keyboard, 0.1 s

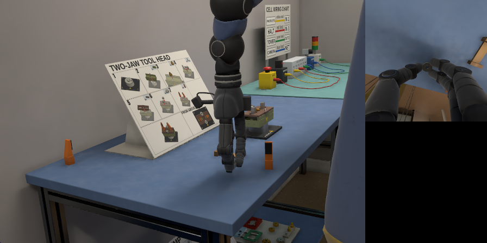R 92 328 891, 0 100 0, 32 0 95, 14, tips 0 -20 176, 15 18 178, -15 16 177. Camera 1233, -2 25 97, 100 7 0

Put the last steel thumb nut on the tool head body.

> r1 x14
